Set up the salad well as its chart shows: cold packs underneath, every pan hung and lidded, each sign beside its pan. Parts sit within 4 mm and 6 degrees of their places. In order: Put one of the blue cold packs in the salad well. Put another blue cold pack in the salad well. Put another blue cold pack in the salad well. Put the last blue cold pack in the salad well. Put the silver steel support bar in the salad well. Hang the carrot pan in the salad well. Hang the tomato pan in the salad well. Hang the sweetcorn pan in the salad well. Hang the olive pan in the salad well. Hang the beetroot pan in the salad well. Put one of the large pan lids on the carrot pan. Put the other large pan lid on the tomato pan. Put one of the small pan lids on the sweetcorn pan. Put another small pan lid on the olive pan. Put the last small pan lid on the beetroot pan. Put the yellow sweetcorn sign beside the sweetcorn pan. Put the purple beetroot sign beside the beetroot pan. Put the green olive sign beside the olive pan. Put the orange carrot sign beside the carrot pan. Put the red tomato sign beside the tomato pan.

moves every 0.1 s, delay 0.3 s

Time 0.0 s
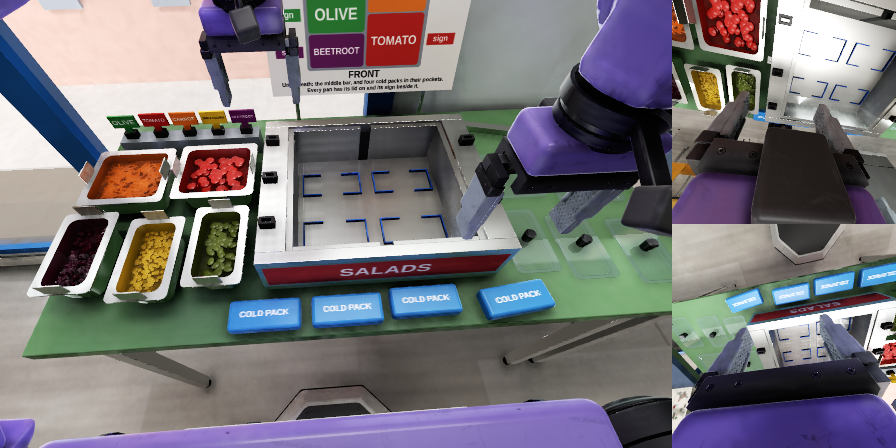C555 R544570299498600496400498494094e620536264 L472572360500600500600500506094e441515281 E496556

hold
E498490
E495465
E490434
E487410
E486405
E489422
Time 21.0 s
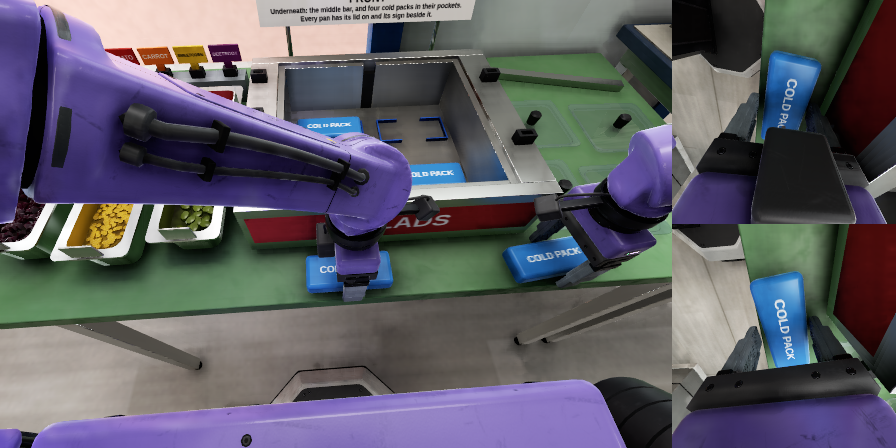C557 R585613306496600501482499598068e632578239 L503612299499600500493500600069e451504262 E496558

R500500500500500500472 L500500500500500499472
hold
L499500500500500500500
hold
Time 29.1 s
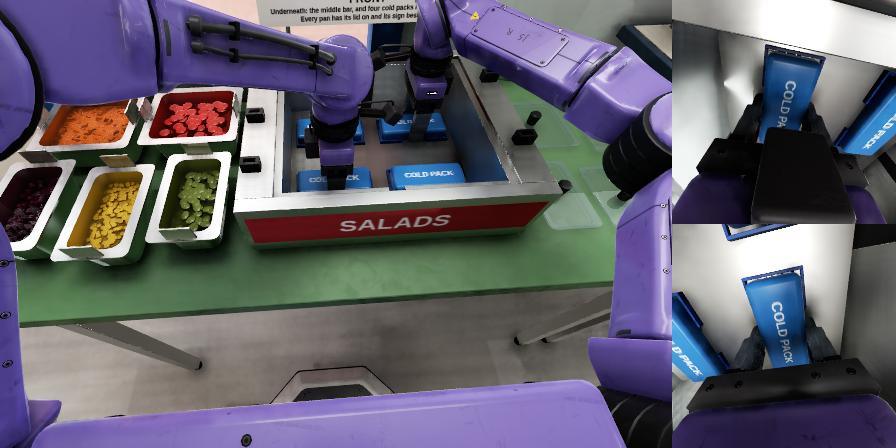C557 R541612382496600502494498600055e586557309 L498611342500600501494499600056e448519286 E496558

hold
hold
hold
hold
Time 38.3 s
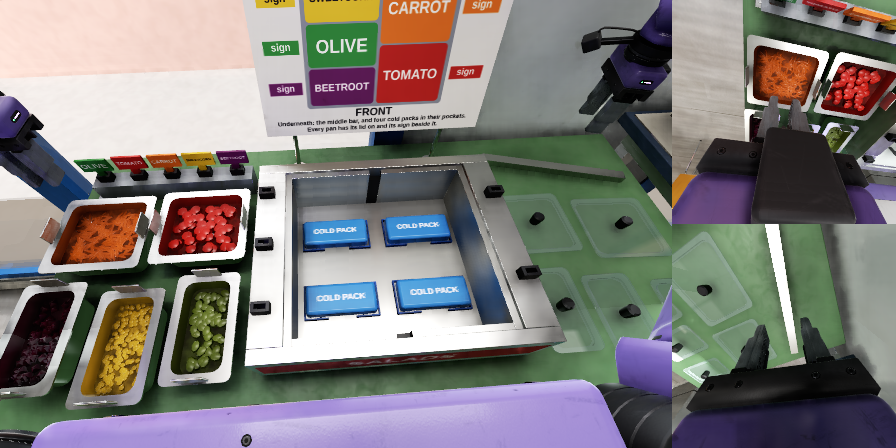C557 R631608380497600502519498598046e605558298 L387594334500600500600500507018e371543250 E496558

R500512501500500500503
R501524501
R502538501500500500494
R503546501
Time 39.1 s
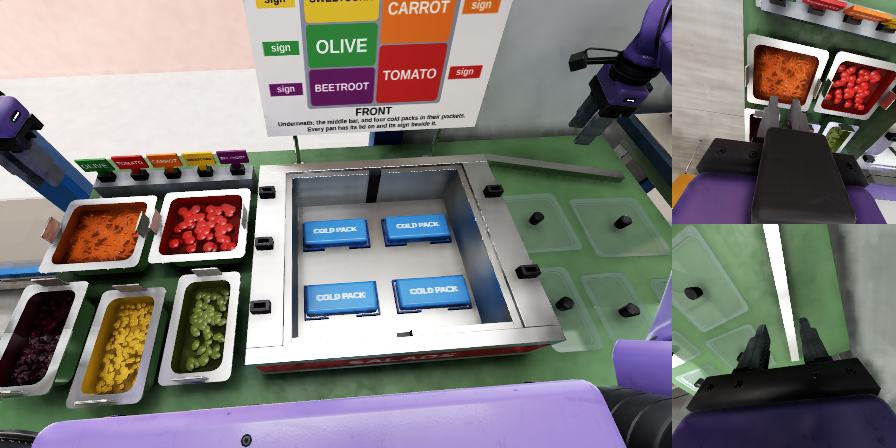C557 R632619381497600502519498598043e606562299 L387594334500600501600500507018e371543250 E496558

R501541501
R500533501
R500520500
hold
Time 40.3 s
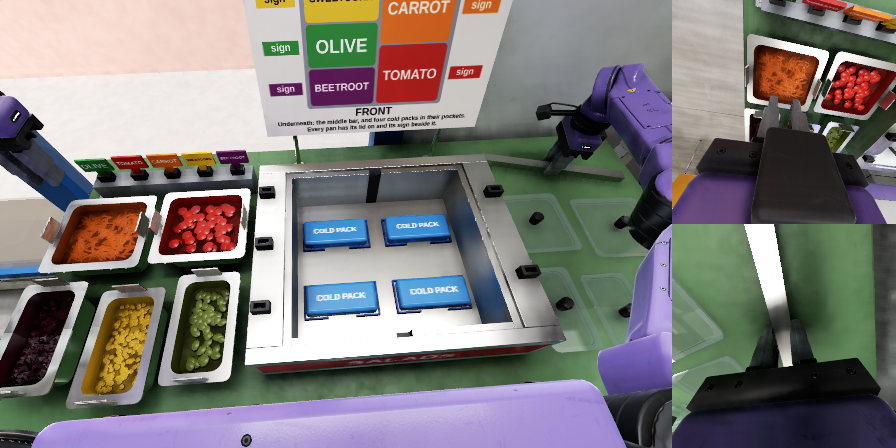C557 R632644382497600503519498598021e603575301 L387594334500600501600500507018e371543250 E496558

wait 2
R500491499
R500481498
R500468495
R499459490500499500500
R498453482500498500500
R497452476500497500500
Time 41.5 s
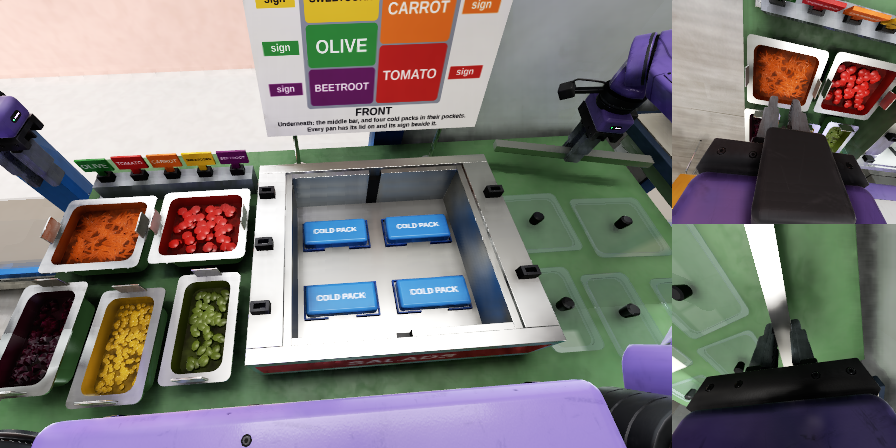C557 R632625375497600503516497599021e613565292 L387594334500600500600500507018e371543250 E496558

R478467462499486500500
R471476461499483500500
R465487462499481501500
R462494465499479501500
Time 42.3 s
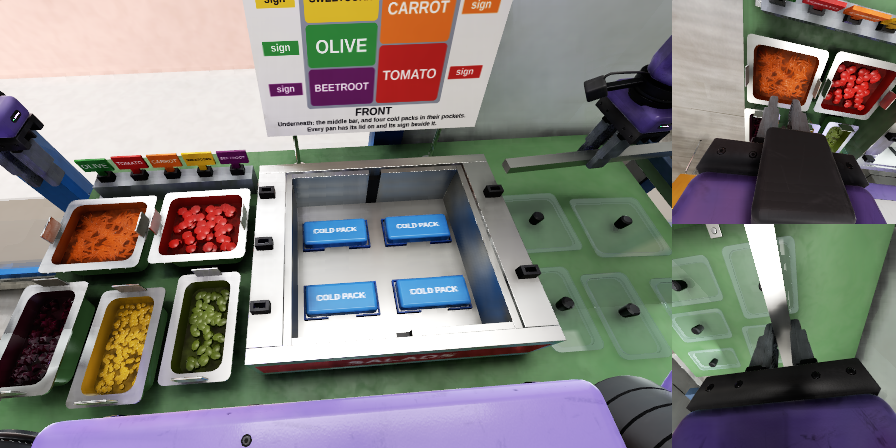C557 R615606352496600502484497599021e627560268 L387594334500600500600500507018e371543250 E496558

R462500469499478501500
R461499470499479501500
R459499473499479501500
R458500476500479500500
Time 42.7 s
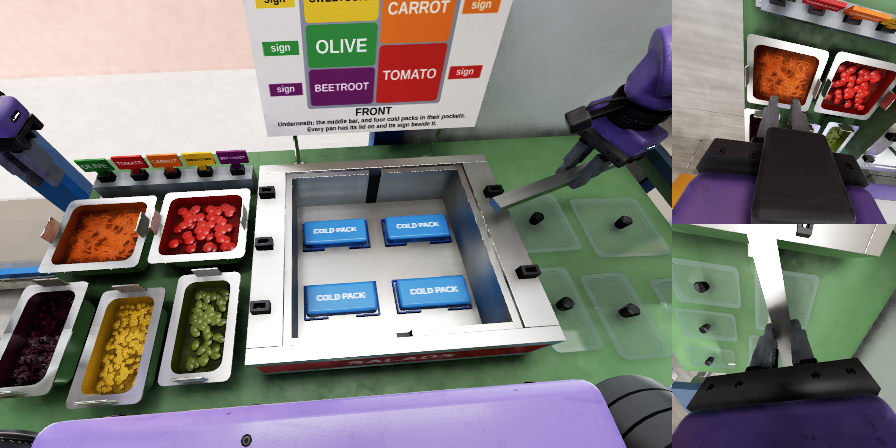C557 R600607340496600500457498590021e630564261 L387594334500600500600500507018e371543250 E496558

R456500479500479500500
R455500481500479500500
R453500483499479501500
R452500485499478501500e493489519
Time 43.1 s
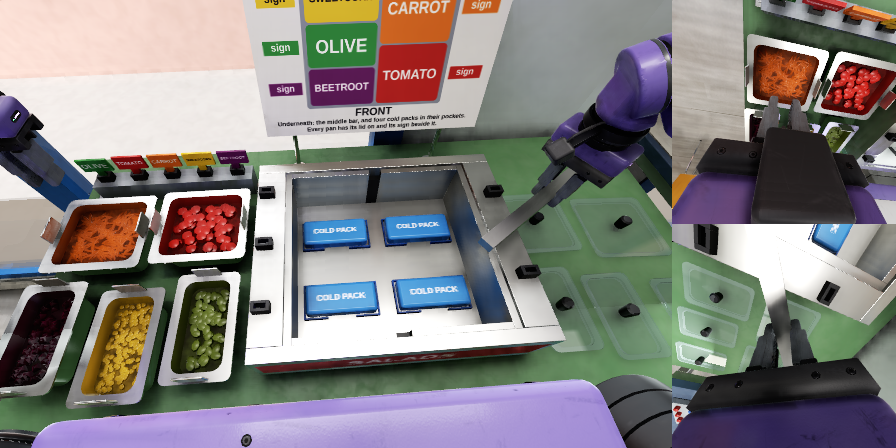C557 R587607333496600499438498579021e630565259 L387594334500600500600500507018e371543250 E496558

R451500488499478501500
R450500491500478501500
R449500492500479501500
R449500492500479501500
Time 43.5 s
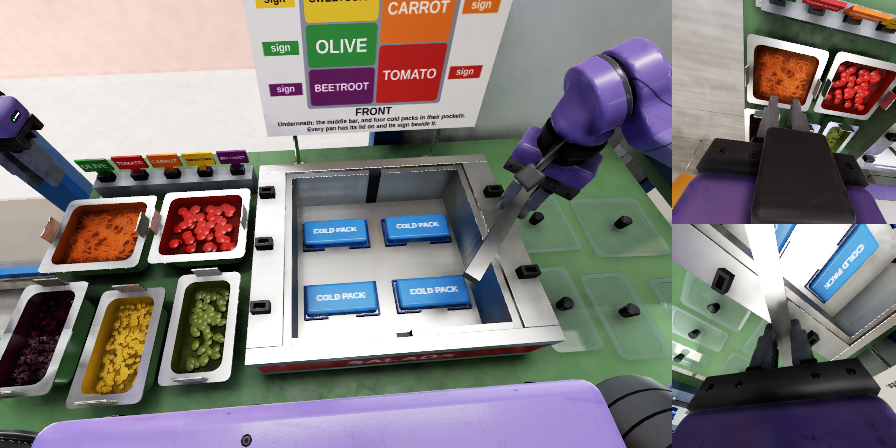C557 R570607327497600498420499560021e629561264 L387594334500600501600500507018e371543250 E496558

R449500492500479500500
R449501492500479501500
R448501493500479501500
R448501493500479501500
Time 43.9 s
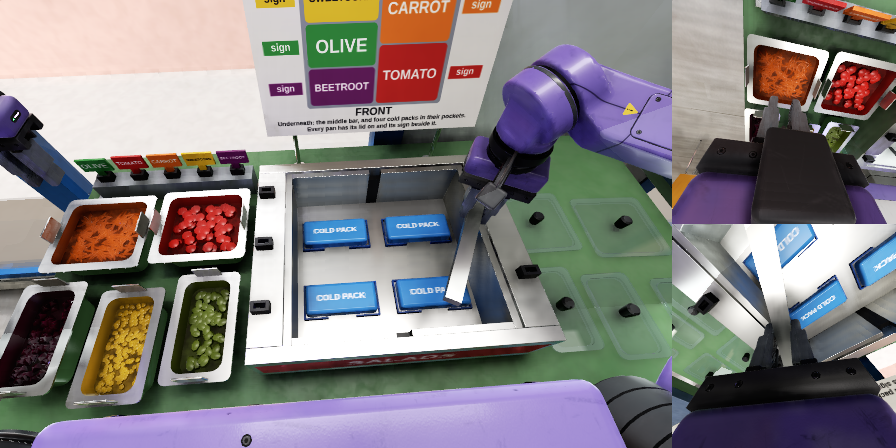C557 R552607324497600497408499538021e624555274 L387594334500600501600500507018e371543250 E496558

R448501493500479501500
R450503493500479501500e465492533
R459511494500483501500
R471520496500488501500
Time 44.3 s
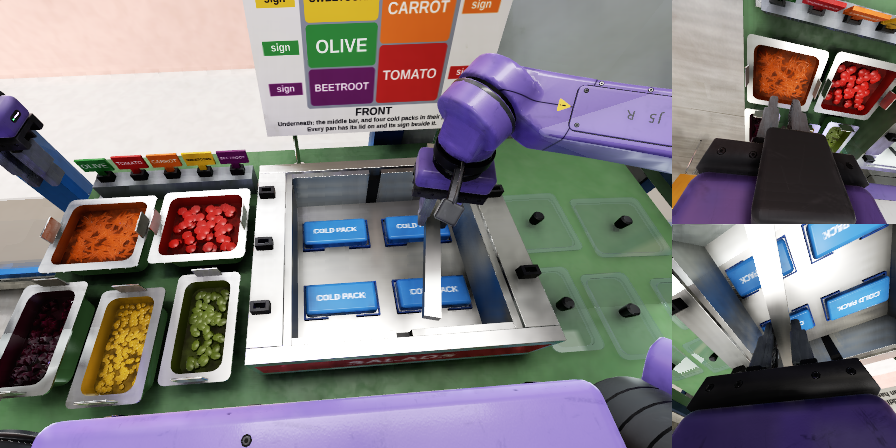C557 R534607321498600497401499514021e615549286 L387594334500600501600500507018e371543250 E496558

R485523497
R494520499500497501500
R498512499
hold
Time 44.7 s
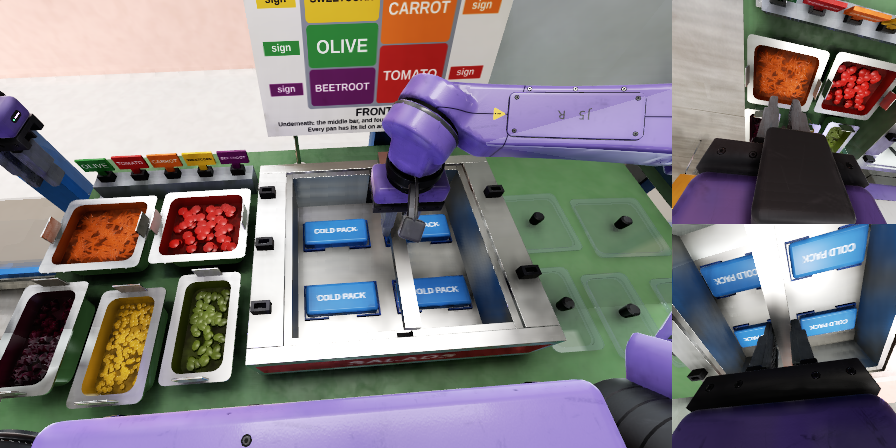C557 R520613319499600496400499495021e604548297 L387594334500600501600500507018e371543250 E496558

hold
hold
hold
hold
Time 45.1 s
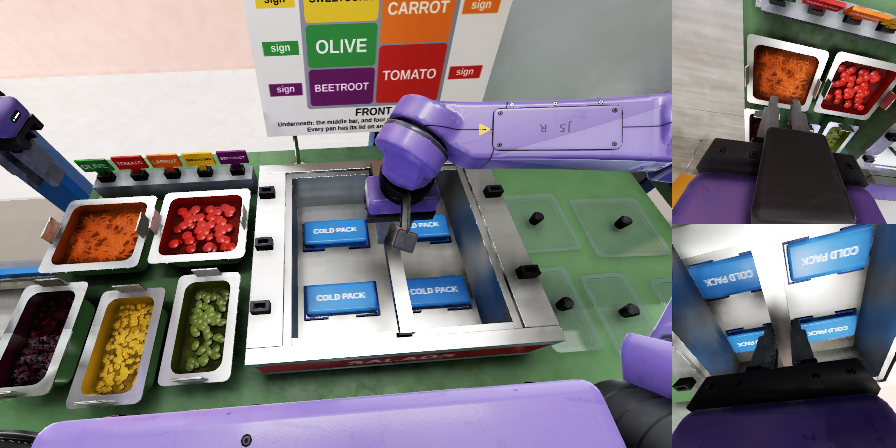C557 R520616319498600496400498494021e603549298 L387594334500600501600500507018e371543250 E496558

R501500500
hold
R500502500
R500503500
R500504500
R500504499
R500505499
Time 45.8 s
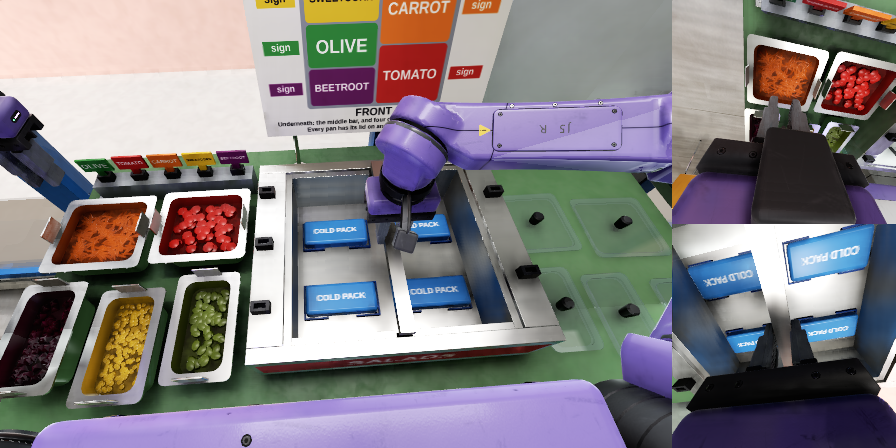C557 R520617319498600496400498494021e603550298 L387594334500600501600500507018e371543250 E496558

R500504499
R500504500
R500504500
R501504500
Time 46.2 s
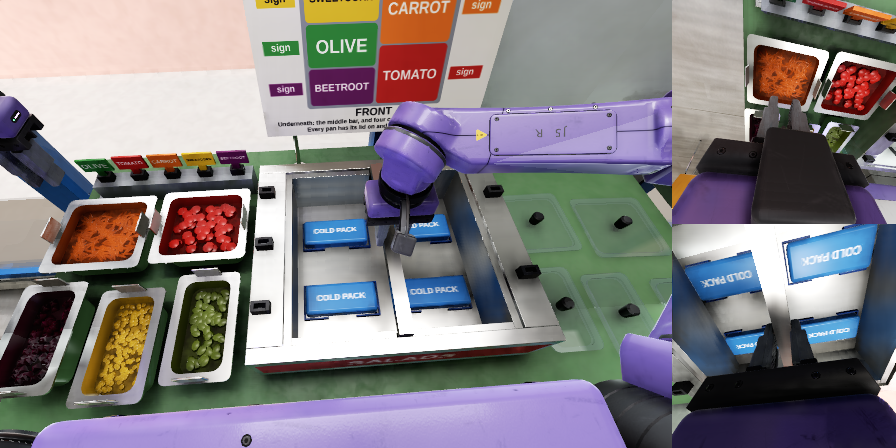C557 R520618319498600496400498494021e603550298 L387594334500600501600500507018e371543250 E496558

R501504500
R501504500
R500504500
R500504500
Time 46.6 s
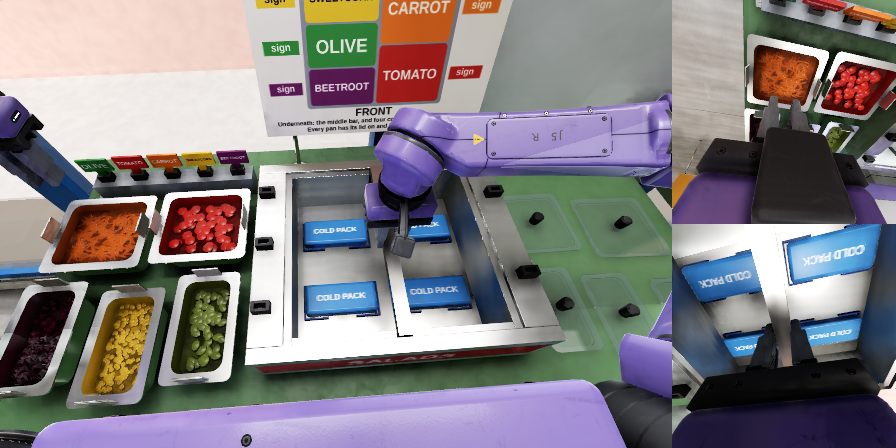C557 R520620319498600496400498494021e603551298 L387594334500600501600500507018e371543250 E496558

R500504500
R500504500
R500504500
R500504500
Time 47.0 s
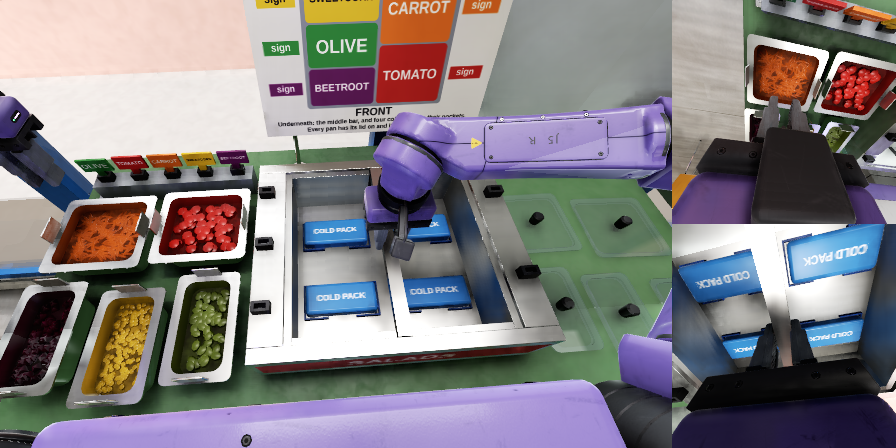C557 R520622319498600496400498494021e603551298 L387594334500600501600500507018e371543250 E496558

R500503500
R500499500
hold
hold
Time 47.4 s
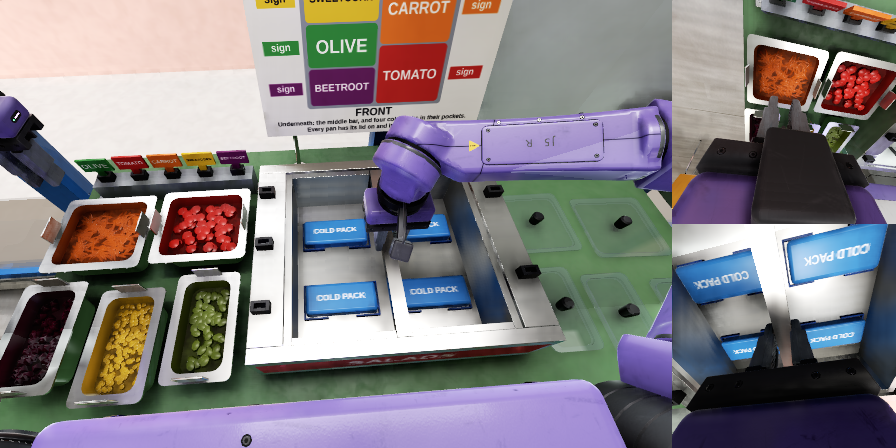C557 R520623319498600496400498494021e603552299 L387594334500600501600500507018e371544250 E496558

hold
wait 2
R501500500500500500521
hold
hold
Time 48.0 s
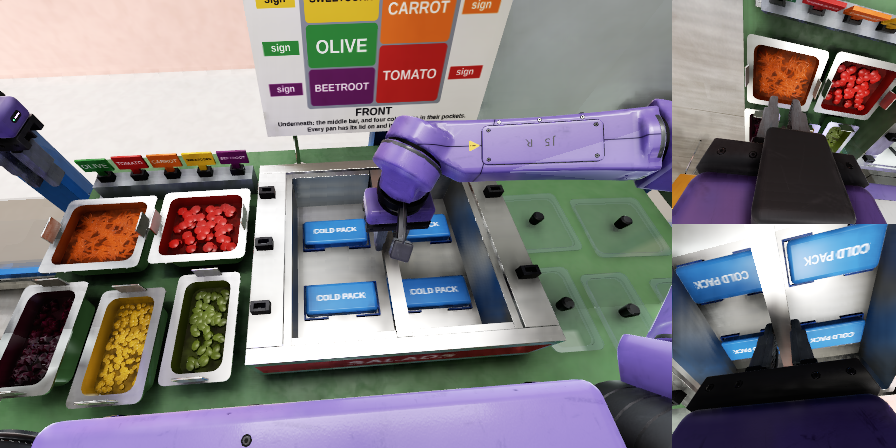C557 R520623319498600496400498494021e603552299 L387594334500600500600500507018e371544250 E496558

hold
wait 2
R500490499 L498501499
R501479499 L496502499e497507499
R504466500500503500500 L494505498
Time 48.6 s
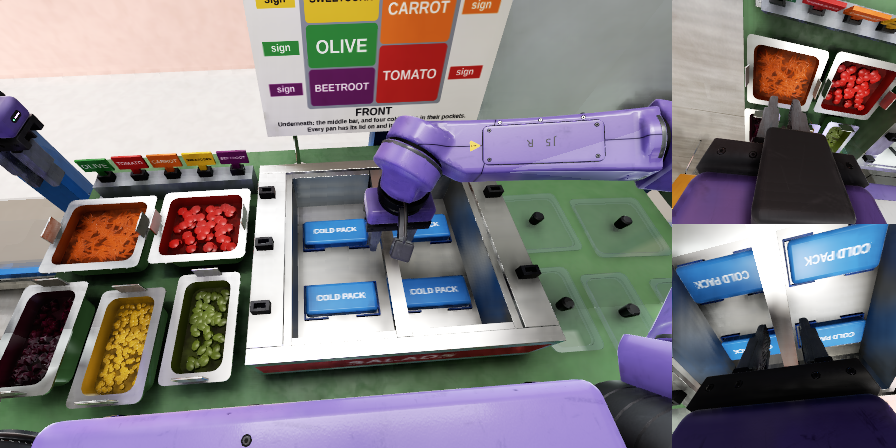C557 R520623319498600496400498494042e603552299 L387594334500600501600500507018e371543250 E496558

R509461501500506500500 L492506498e495513498
R518467505500512500500 L489508497
R525477507499517500500 L488508497
R530488509499521499500 L488509498
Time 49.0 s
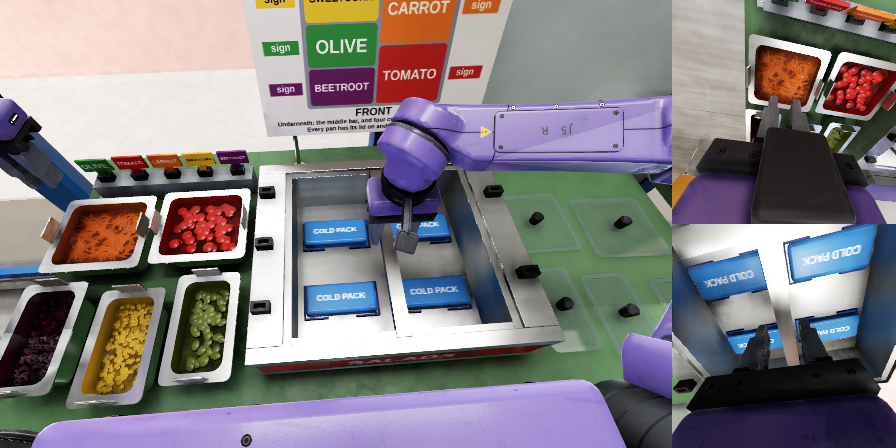C557 R521615319498600496400498495042e604550297 L386595333500600501600500507018e370545250 E496558

R531493509499523499500 L488509498
R531496510500523499500 L488510498
R531497509500523499503 L488509498
R531497509500522500500 L488509498
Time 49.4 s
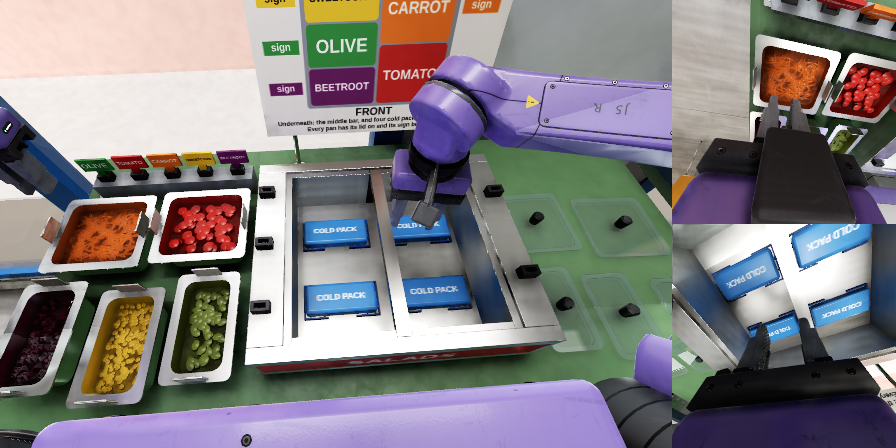C557 R529607322497600496401498516042e609547291 L382598333500600501600500507018e369549249 E496558

R532497509500522500500 L488509497
R532498510500522500496 L488509497
R531497510500522499500 L488509497
R531497509500523499500 L488509497
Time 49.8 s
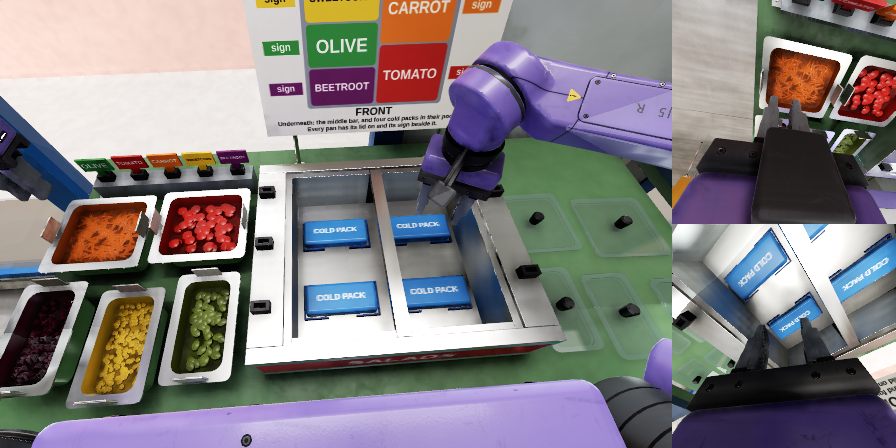C557 R541606325496600497409498542045e616549284 L378601332500600501600500507018e368552248 E496558

R531497509500523499500 L488510497
R531497508500523499500 L489510498500501500500
R531497508500522499500 L489510498
R530497508500522500500 L490511499
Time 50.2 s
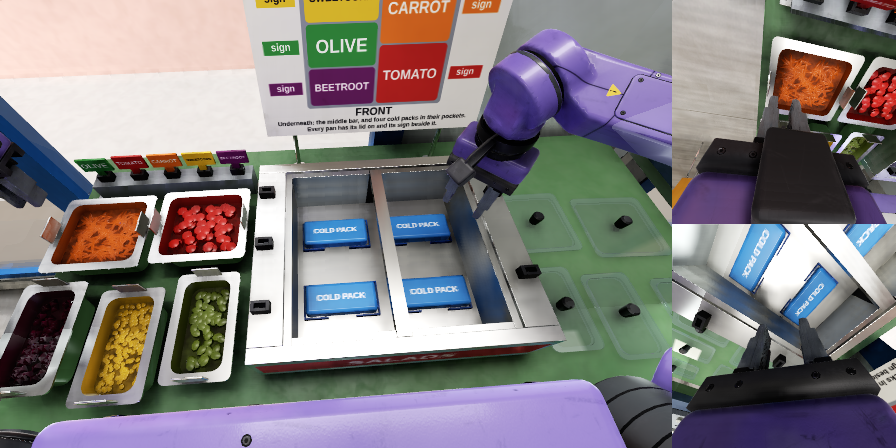C557 R553605329496600498424498565041e621552278 L373604331500600500600500507018e367555246 E496558

R530498509500522500500 L490513499
R530498509500522500500 L492514499
R531497509500522499500 L493514498
R531497508500522499500 L495514498
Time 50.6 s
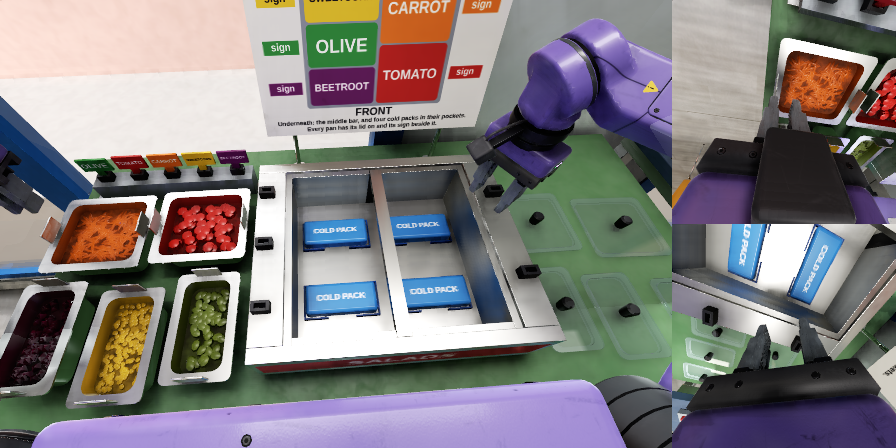C557 R564604332495600499444498583041e625555272 L370608330500600500600500506018e366557245 E496558

R531497508500523499500 L496515498
R531497508500523499500 L497515498
R531497509500523500503 L498515499
R531497509500522500500 L499515499
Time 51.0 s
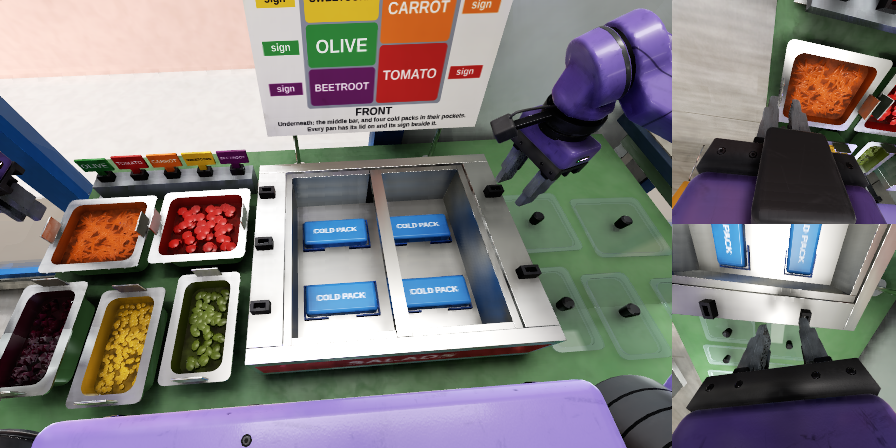C557 R577603335496600500472498596041e627559267 L367614330500600500600500506018e365560245 E496558

R531497508500522500500 L499515500500500500500
R531497508500522499496 L500515500
R531497508500522499500 L500514500
R531497509500522499500 L500514500
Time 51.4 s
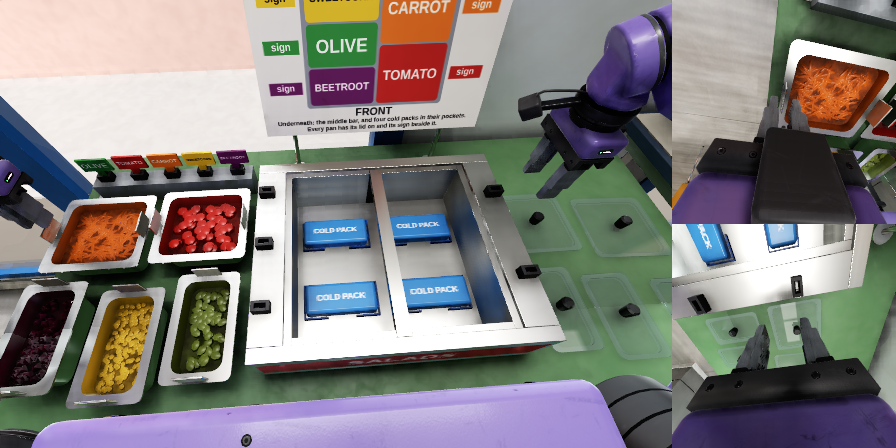C557 R587602337496600501496499600044e628560265 L366618330500600500600500506018e365561244 E496558

R530497509500522499500 L500514500
R528498509500520500500 L500513501
R525498508500518500500 L500511501
R520498506500513500500 L500509500
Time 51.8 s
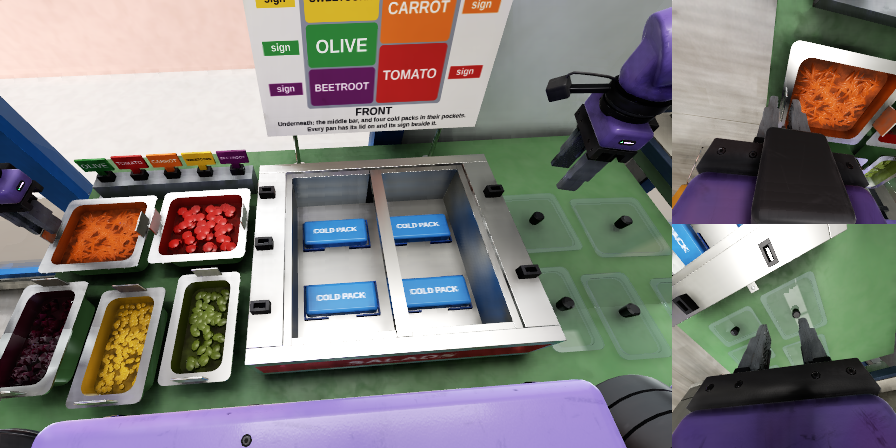C557 R598601340497600502522499597040e629562263 L366623330500600500600500506018e365562245 E496558

R515498504500509499500 L500507499
R508499503500505499500
L500501500
hold
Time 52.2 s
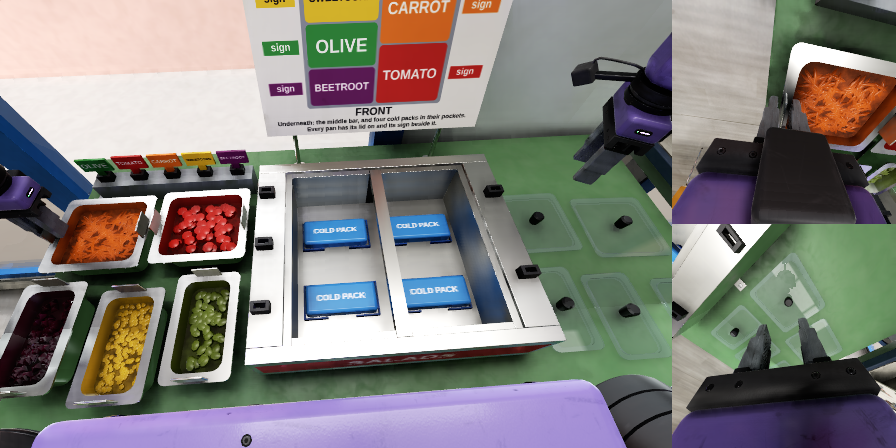C557 R607600342497600503541499591040e629562262 L366627330500600500600500506018e365562245 E496558

R500500500
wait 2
L500500501
L499499501500500500482
hold
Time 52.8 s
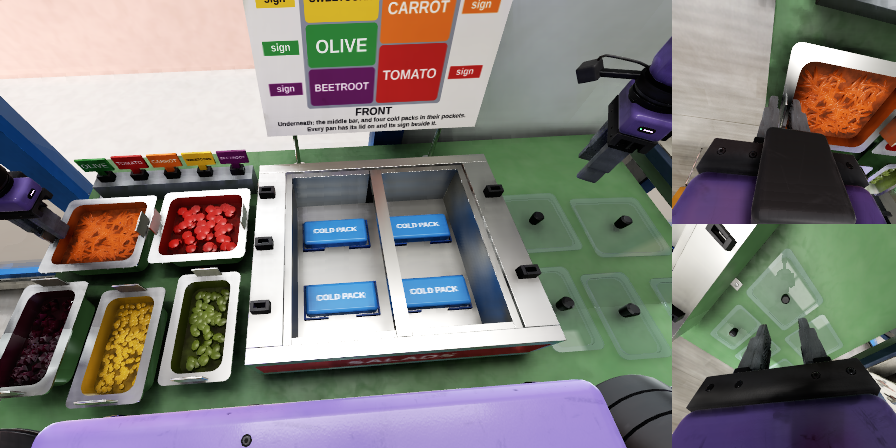C557 R609600342498600503544499590040e629562263 L366628330500600500600500506018e365562245 E496558

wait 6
L500497500
L500496500
L500493500
L501492500
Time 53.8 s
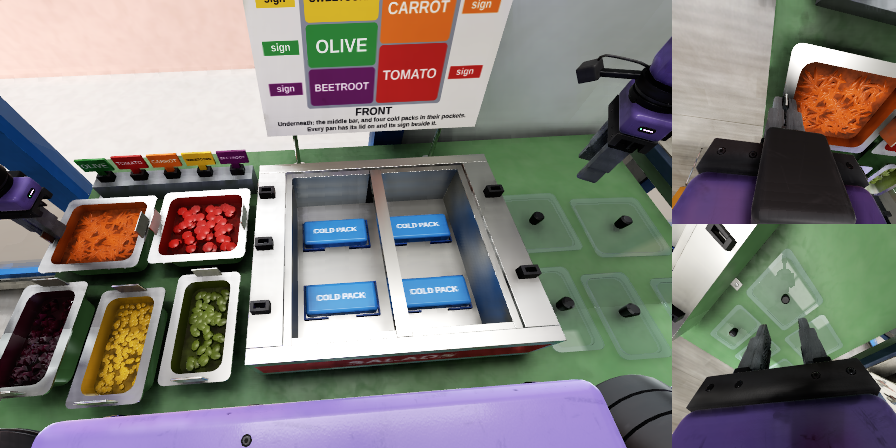C557 R609600342498600503544499590040e629562262 L366628330500600500600500506007e365562245 E496558

L501490500
L501490500
L500490500
L500489500
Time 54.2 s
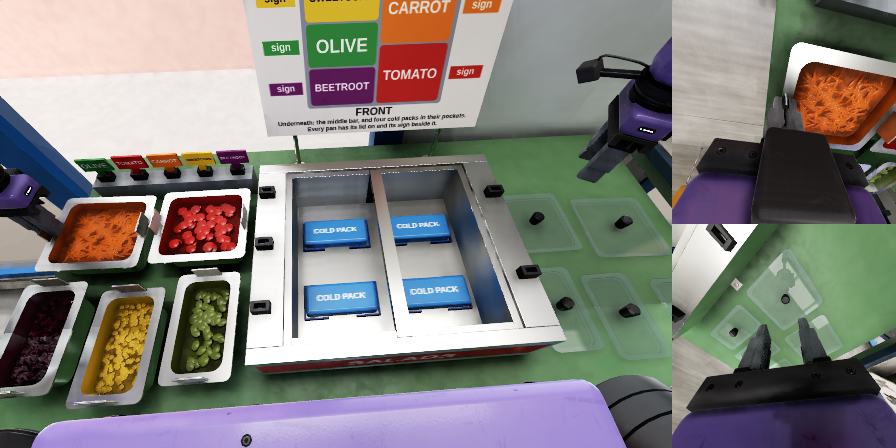C557 R609600342498600503544499590040e629562262 L366626330500600500600500506007e365562245 E496558

L501490500
L502490500
L502491499
hold
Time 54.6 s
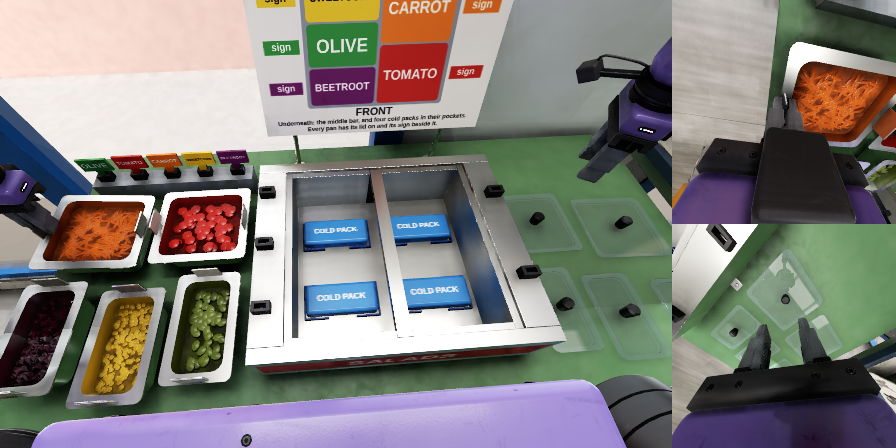C557 R609600342498600503544499590040e630562262 L366623330499600500600501506007e366561245 E496558

L501495499500500497500
hold
L501497500500500497500
hold
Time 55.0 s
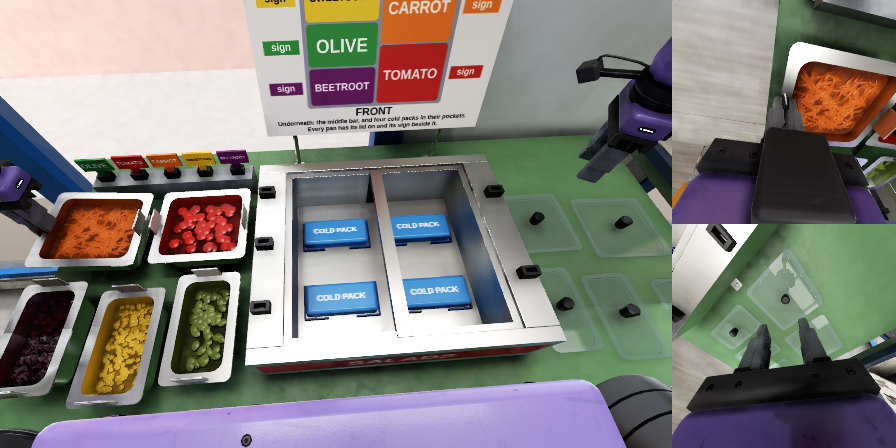C557 R609600342498600503544499590040e629562262 L366622330499600500600501506007e365561245 E496558

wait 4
L502496498
hold
L502497499500500497500
L502497499
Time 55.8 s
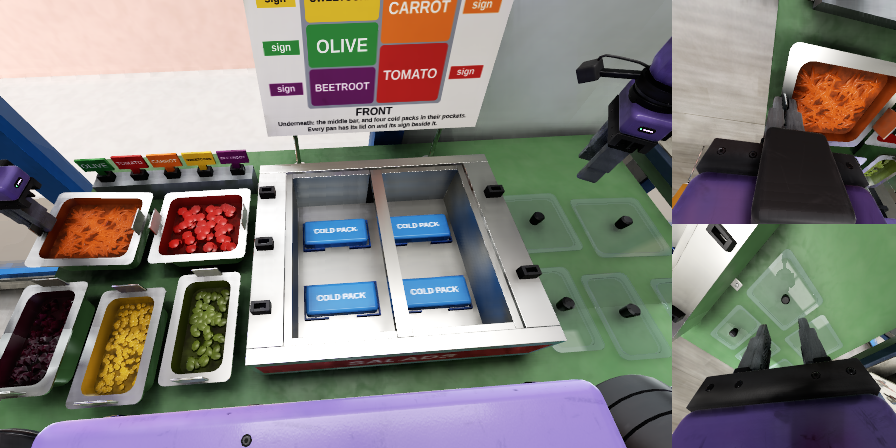C557 R609600342498600503544499590040e630562262 L366622330500600500600500506007e366560245 E496558

hold
hold
hold
hold
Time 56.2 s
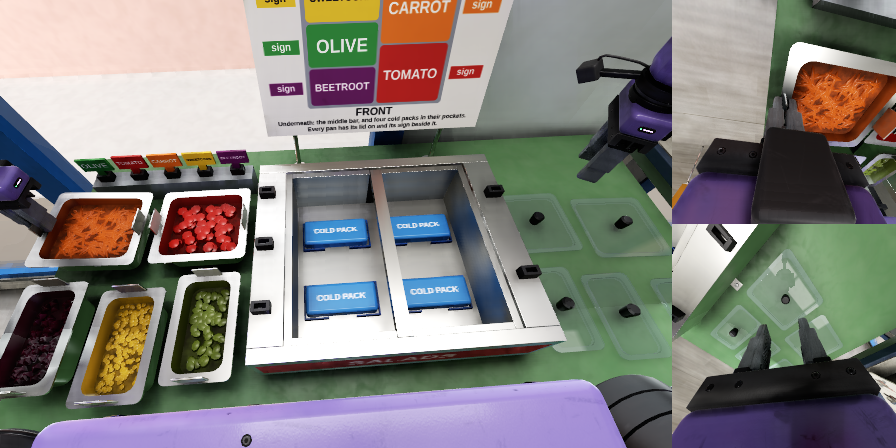C557 R609600342498600503544499590040e630562262 L367621330501600500600499506007e366561245 E496558

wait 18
L501489500
L501480500501500496500
L501467500501500495500e500499499
L502459499501499494500
L504453500501499493500
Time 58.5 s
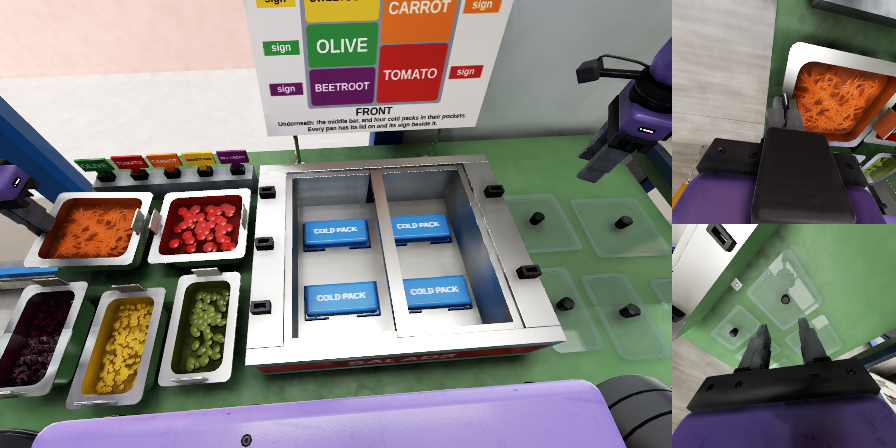C557 R609600342498600503544499590040e630562262 L367620330501600499600499506007e366561245 E496558

L508450501501499493500
L520456502e502488504
Re500503500 L533466502500499496500
L545479502
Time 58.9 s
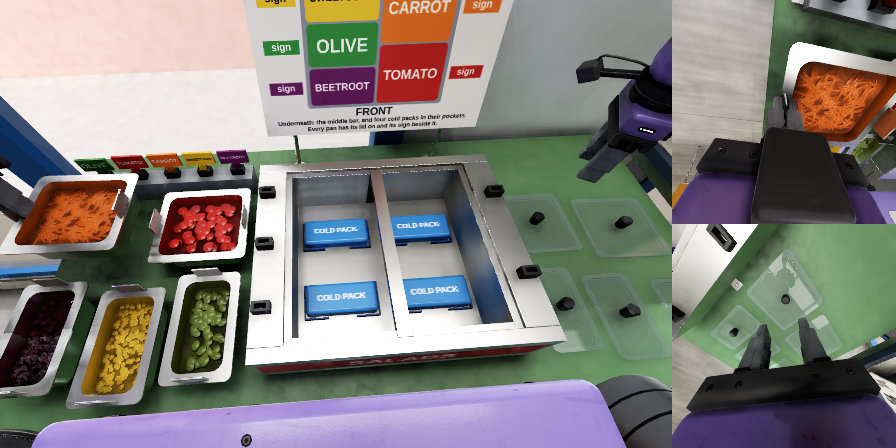C557 R609600342498600503544499590040e630562262 L367607330507600500600493506007e366559245 E496558

L550486503500500497500
L553487503
L553489503
L553490503
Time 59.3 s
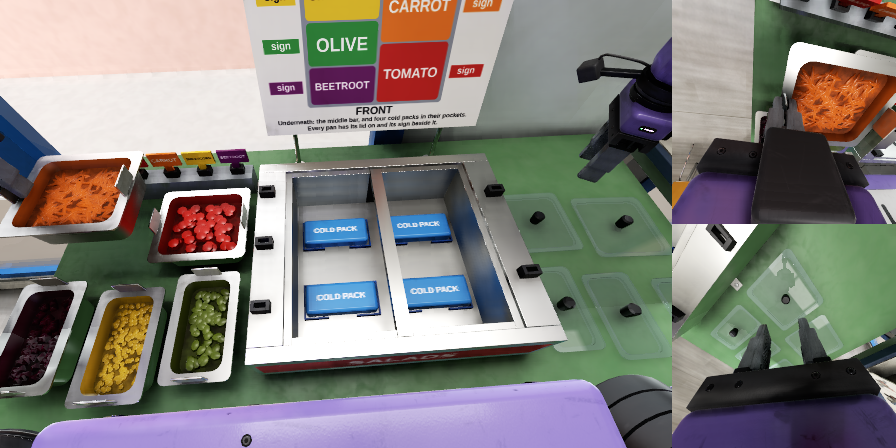C557 R609600342498600503544499590040e630562262 L378596330509600500599491507007e367555246 E496558

L553492503
L552492504
L553493503
L553492503
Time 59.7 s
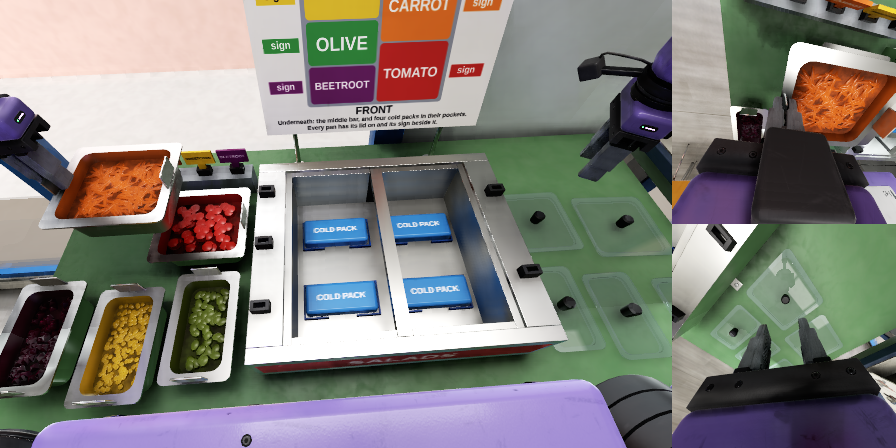C557 R609599342498600503544499590040e629562262 L396593332509600501599491507007e369549249 E496558

L553493501e514479518
L552494502
L551496502
L551497502e519482521
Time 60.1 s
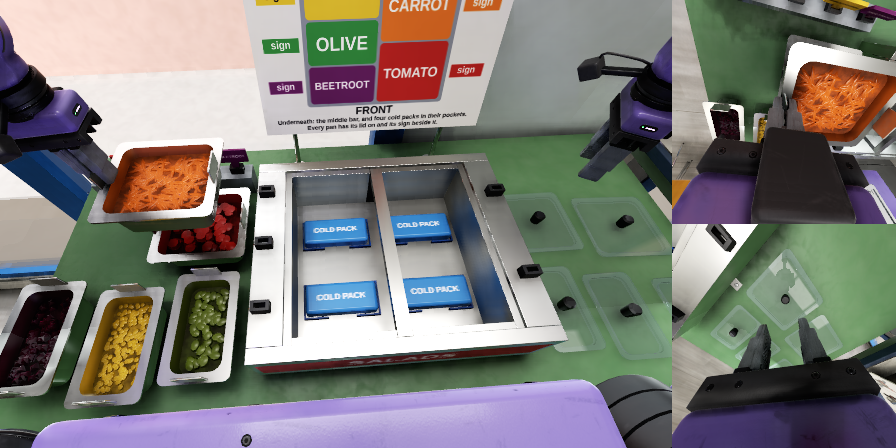C557 R609600342498600503544499590040e629562262 L416592333509600501599491507007e375539256 E496558

L552497502
L552497503e523484523
L553497503
L553497503
